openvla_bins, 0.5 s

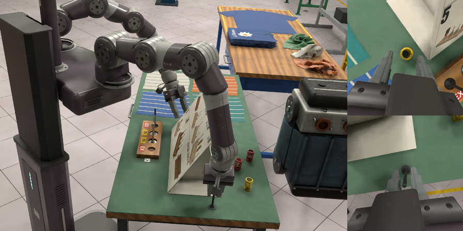R 137 255 1247, -5 70 71, 100 7 0, 24. L 37 -9 1707, 32 94 9, -73 31 -61, 50. Base. Camera 1732, 6 -86 -51

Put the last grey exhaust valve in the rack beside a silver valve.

126 128 128 128 128 128 15 131 145 128 128 128 128 135 128 128 128
